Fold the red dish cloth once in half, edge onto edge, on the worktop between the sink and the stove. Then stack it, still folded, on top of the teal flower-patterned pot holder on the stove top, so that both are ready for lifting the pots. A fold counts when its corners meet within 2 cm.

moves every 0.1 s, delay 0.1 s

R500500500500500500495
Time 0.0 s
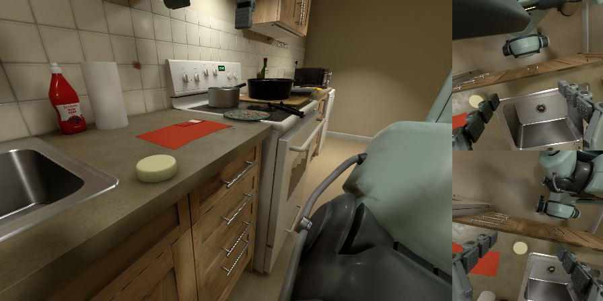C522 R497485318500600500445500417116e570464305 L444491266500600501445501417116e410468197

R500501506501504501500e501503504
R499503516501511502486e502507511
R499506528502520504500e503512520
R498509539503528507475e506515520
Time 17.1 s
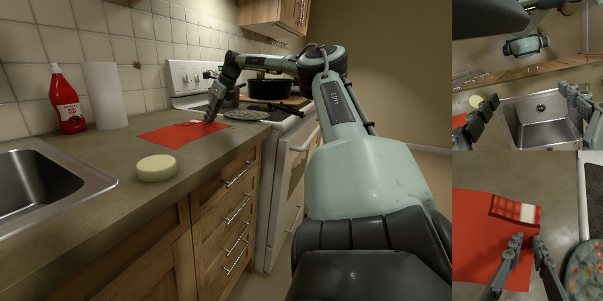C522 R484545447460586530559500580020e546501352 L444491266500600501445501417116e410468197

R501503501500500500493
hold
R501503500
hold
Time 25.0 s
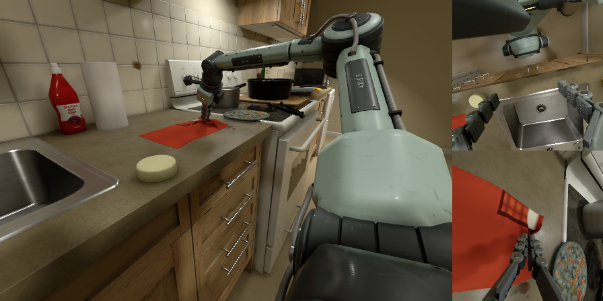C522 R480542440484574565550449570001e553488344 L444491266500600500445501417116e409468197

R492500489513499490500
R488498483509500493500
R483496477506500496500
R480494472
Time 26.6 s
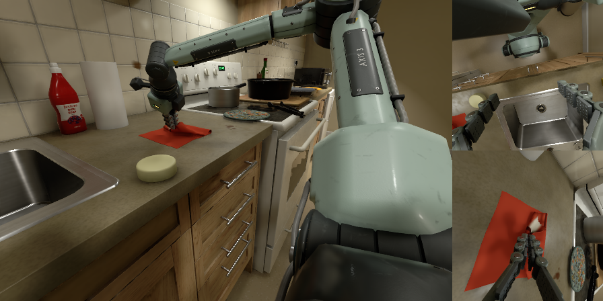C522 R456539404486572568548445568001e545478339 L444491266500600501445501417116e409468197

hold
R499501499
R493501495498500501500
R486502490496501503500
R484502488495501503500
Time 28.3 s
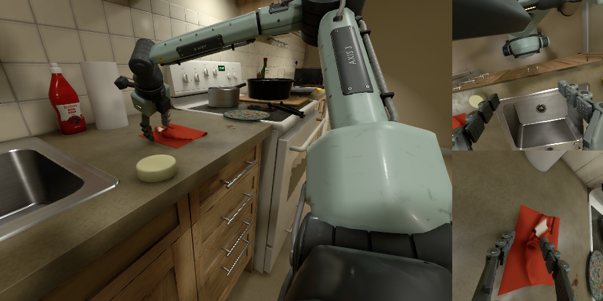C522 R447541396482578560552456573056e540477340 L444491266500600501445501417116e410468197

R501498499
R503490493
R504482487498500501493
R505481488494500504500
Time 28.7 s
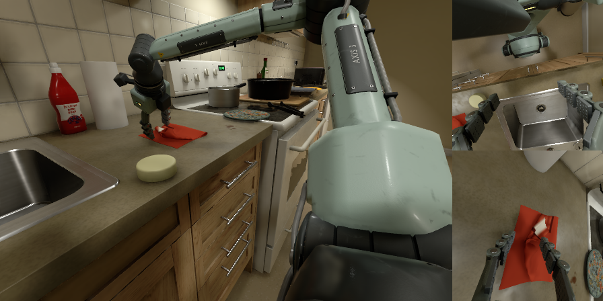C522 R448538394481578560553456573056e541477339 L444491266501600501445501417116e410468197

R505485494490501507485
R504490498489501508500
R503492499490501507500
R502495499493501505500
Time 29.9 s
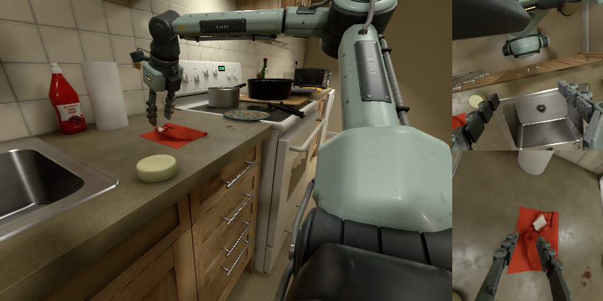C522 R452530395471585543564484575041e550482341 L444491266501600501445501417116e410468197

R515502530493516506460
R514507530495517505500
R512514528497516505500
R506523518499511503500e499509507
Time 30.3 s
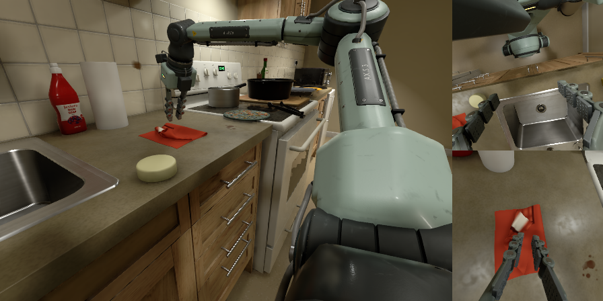C522 R459533409473587542582498558012e550485343 L444491266500600501445501417116e410468197

R499528507500506501500
R491522497
R485513490
R480505487
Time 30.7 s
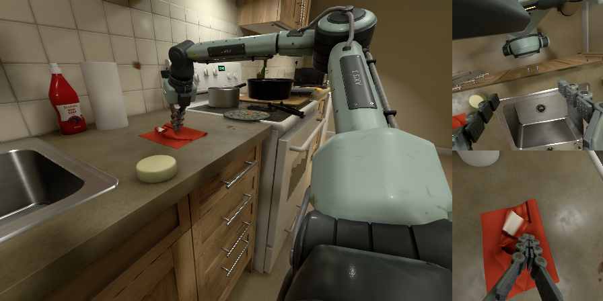C522 R456544410475587543586500551000e548487345 L444492266500600501445501417116e409468197

R477502487
R476500489
R476500491
R475500492
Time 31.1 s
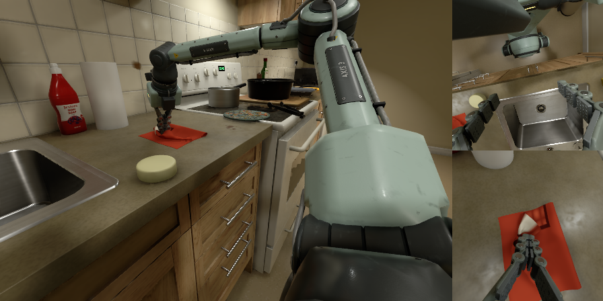C522 R447544406475587543586499551000e541484345 L444492266500600501445501417116e409468197

R475500491
R475500491
R475500491
R475500491e480503502
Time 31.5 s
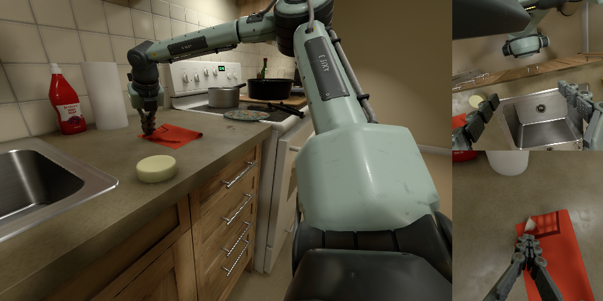C522 R436544402475587543586499551000e531481344 L444492266500600501445501417116e409468197

R477497493e484507504
R487483496500499501500e492502501
R500469500500498501514
R520470509501493502509
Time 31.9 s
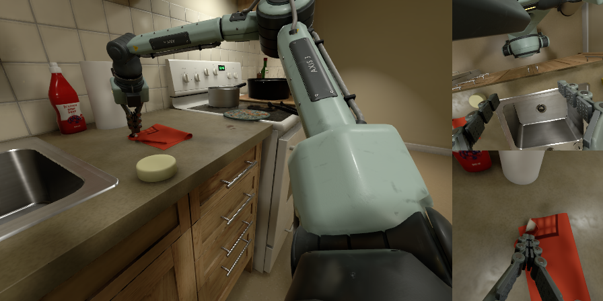C522 R428539399475587543586500551000e524481344 L444491266501600501445501417116e410468197

R539482518503487502515
R549492522503486502500
R549496520503486503523
R549499519503487503500
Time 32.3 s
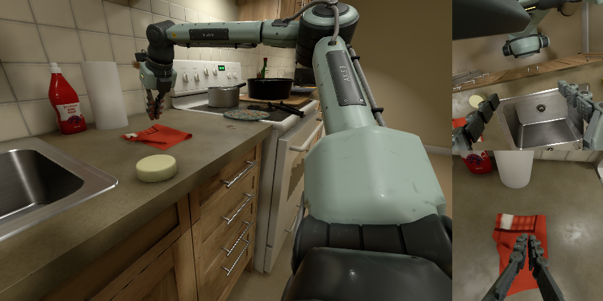C522 R448531408462583541573500568008e548490347 L444491266501600501445501417116e409468197

R549501519503489503524e547545506
R546502518503490502500
R540502515502492502500
R527502510501495501500
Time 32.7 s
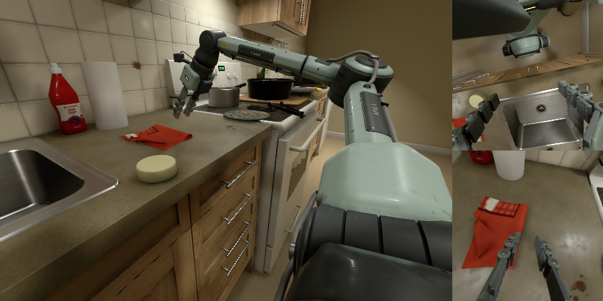C522 R468531415452579537562501579032e565510348 L444492266501600501445501417116e409468197

R515502505501497500500
R506501502
hold
R500500501
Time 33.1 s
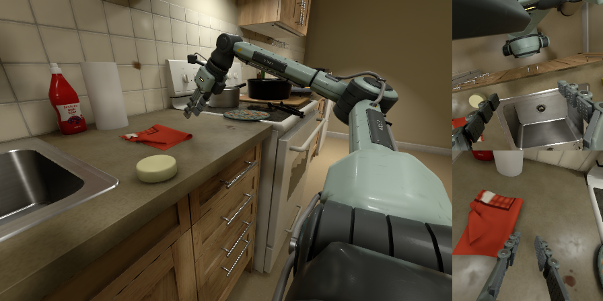C522 R472532416450579537559500580032e568514348 L444492266501600501445501417116e409468197

hold
R500500500 L500501502500499499487
L501505515501493497500
L502511529502486494474
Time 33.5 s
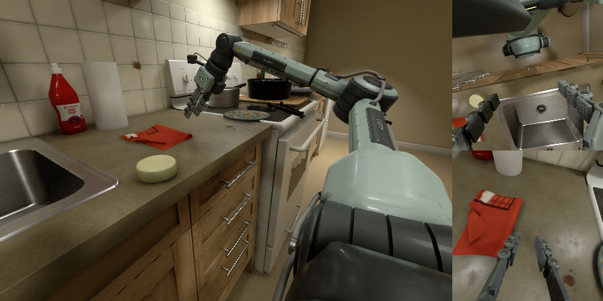C522 R472532416451579537560500580032e567514348 L444492267502600501447502415116e409468197

L503513535502483492500
L502513535503483492467
L503513534503483493500
L503513534503483493480e502504513
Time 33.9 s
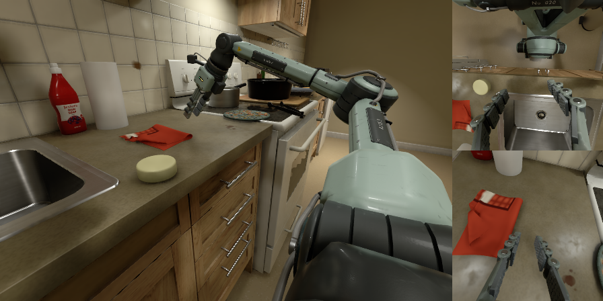C522 R472532416451579537560500580032e567514348 L445498282512599506470509405078e409470205

L503512535504483492500e502504513
L502512535504483492480e500505514
L502513535503483492500e500506514
L503513535503483492480e501506514
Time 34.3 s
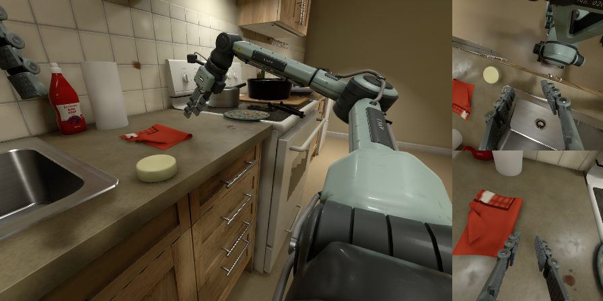C522 R472532416451579537560500580032e567514348 L447503297521597514497515401054e410472211

L503512535503483492500e501506514
L502512535504483492479
L503512535504483493500
R500500499500499500495 L502512535503483493479
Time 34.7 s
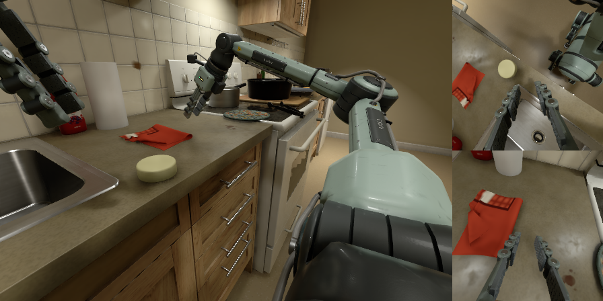C522 R472532416451579537560500580032e567514348 L448509315528593525528517406025e411475220

R499500495500493500500 L503512535503483492500
R497500490500486500490 L502512535504483492480e504505513
R496500489500483499500 L502513535504483492500
R496501489499483499485 L503512535503483492500
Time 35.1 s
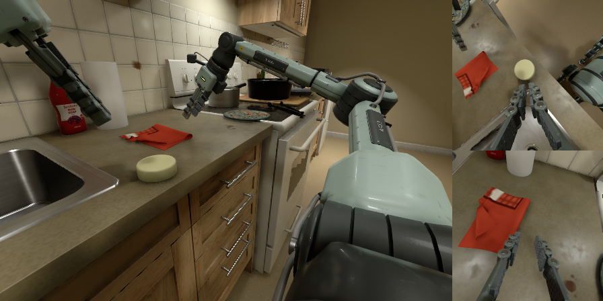C522 R471532413446579529547499588029e568515348 L449514329531588535550516415002e413478225

R496501488499484499500 L502512535503482492500
R496501488500483499494 L502512535503482493500
R495501488500483500500 L501510532503483493500
R495501488500483500496 L501508530503483493500e510500511
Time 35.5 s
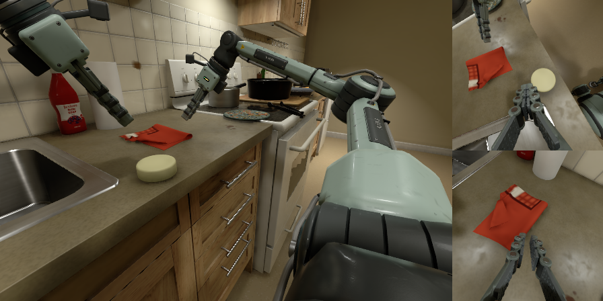C522 R469532408442580514523499597011e567514349 L450519344531584546572511432000e415481233

R494502487500483499500 L501508530504482493500
R493502486499484499494 L502509531504482493500
R492504484499484499500 L501512535503483493500
R490506483500485499500 L503517538503486493500
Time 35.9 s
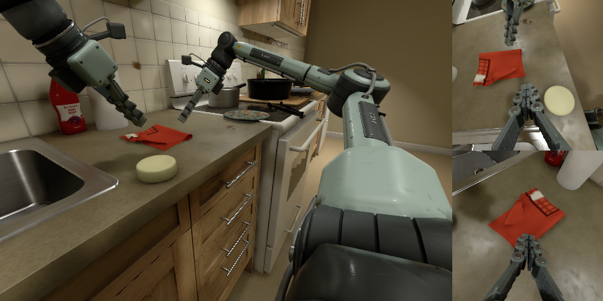C522 R466533402441581499498500600000e564511349 L451524358526578557588504454000e420482238

R489510483500490500500 L504524536504496494500
R488513484500496500500 L504530531506505496500
R490517489 L504534525506508497500e498535521
R493518493 L505534519504508499500e501531517
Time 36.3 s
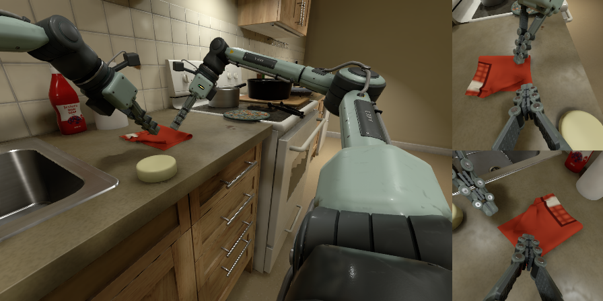C522 R461539395442581492485500599000e562510350 L453537374532572561589499455000e424497252

R497517496 L505527513503505500500e502521511
R499514498 L503518507e501512506
R505508502 L501508502
R510502506 L501502500500500500500
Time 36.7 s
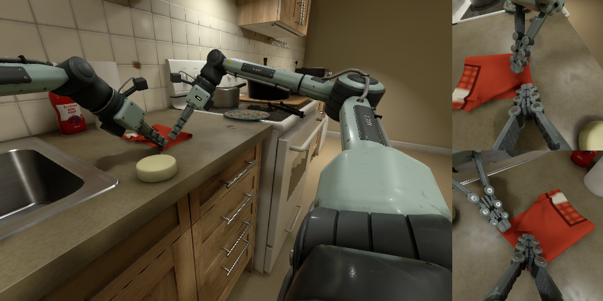C522 R461545394442581492485500599000e564514350 L454545378535570562587500451000e424504255

R512501508
R512501508
R512501509
R511501508
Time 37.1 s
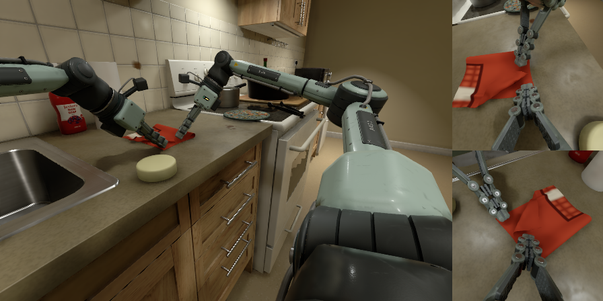C522 R466545397442581492485500599000e565517350 L454545378535570562587500451000e424504255

R507501505
hold
hold
hold
R500501504
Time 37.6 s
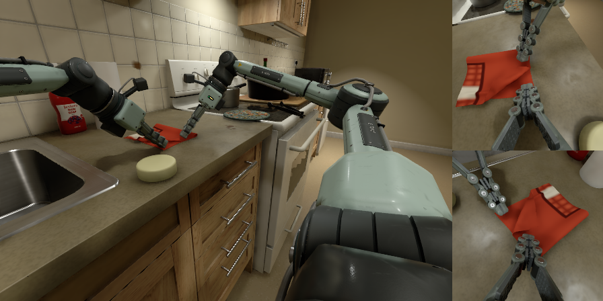C522 R468545399442581492485500599000e566517350 L454545378535570562587500451000e424504255

R500498507500499499500 L500500499
R496487509500497498500 L497490494
R488475509501494496500 L494477487499500500514
R474474511501493495500e453460505 L490467477500499500512
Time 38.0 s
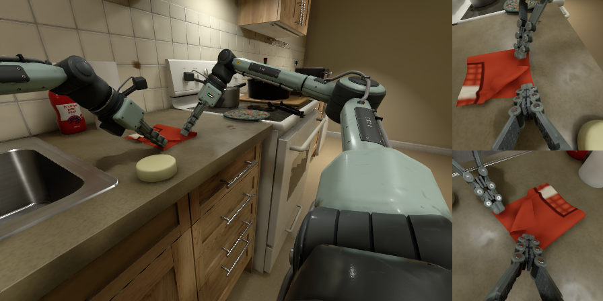C522 R467541401444582489482500598000e558507350 L453542375535571562587500451000e422500252

R462483514501493495500 L490466469500499500531
R457498510502493496500 L490468465500499500500
R458507503502494498500 L492471462499498500540e484470463
R470515497501496499500 L493472460499498500539e487470461
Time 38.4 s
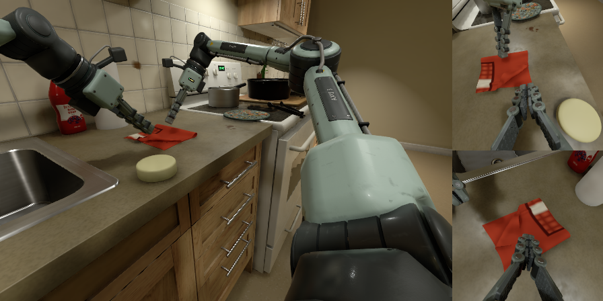C522 R450536406452586484471501596000e533497353 L449528362533570563588501453012e414487237

R484520493 L493474459499498500540
R497517489 L495476458499497499540
R505510484 L496476457499497499540
R509503480 L497477456499497500536
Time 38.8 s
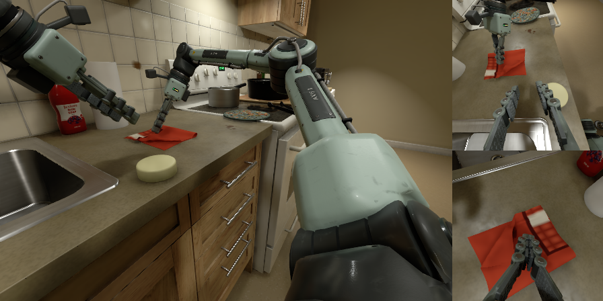C522 R444544402453587484468501595000e536498353 L446516344531570564590500457052e409477219

R511501479 L497479456499497500539e498481456
R512500479500500500500 L498481455499497500500
R512499479 L499482455499496500529
R511499478 L500485458499496500500e507484456
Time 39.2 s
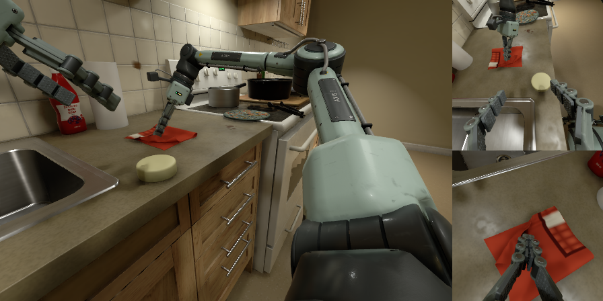C522 R448544394452587485469500595000e545499352 L445508326527570566592500461098e408471204

R511499478 L500489463499497500500e513483460
R511499477 L500493475499498500500e510489473
R511499476 L500496486e505495486
R511497478 L500499494e503498495
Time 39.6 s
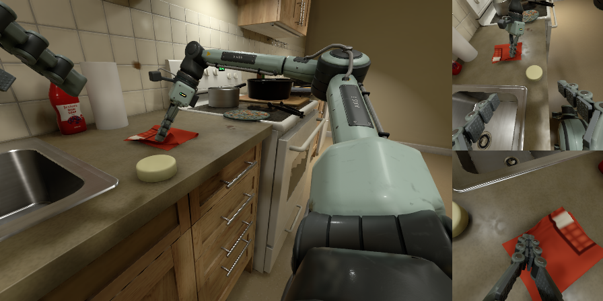C522 R454543382452586485469500595000e557504350 L444503310524570567594500466116e412464186

R511492480500501500500
R509482488500506500500
R506474498499512500514
R504477510499516501508
